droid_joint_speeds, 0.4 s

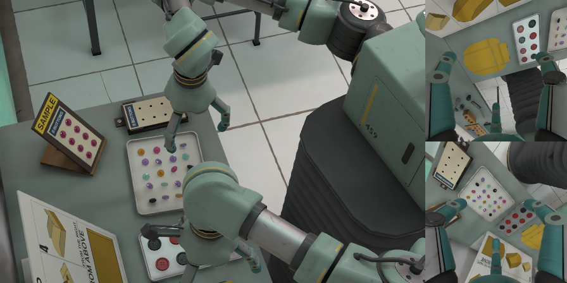R joints 98 49 -74 120 -124 135 114, 402 -231 195, -1 0 -100, 1 100 0, 110, tips 0 -65 147, 54 31 147, -54 31 147. L joints 116 17 -100 80 -102 112 -65, 524 60 241, 0 0 -100, 0 -100 0, 142, tips 0 82 147, 71 -41 147, -71 -41 147. Torso joints 280. Base. Camera 781 456 1331, -29 -46 -84, -88 48 4

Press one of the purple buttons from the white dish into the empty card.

[-0.49, -0.05, -0.11, -0.04, -0.30, -0.41, 0.17, 0.43, 0.000, 0.024, 0.000, -0.030, -0.018, -0.004, 0.030, -0.018, -0.004, 0.00, 0.00, 0.00, 0.00, 0.00, 0.00, 0.00, 0.00, 0.000, 0.000, 0.000, 0.000, 0.000, 0.000, 0.000, 0.000, 0.000, 0.000, 0.000, 0.000, 0.000]
